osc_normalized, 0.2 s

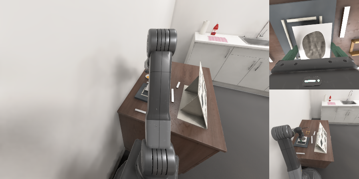R 604 128 63, 1 -1 -100, 100 -6 1, 108. Base. Head 22 42. Camera -90 32 660, 69 28 -67, 38 -93 0

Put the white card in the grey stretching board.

[-0.080, 0.031, -0.029, 0.000, 0.000, 0.000, -0.90, 0.000, 0.000, 0.000, 0.000, 0.000]
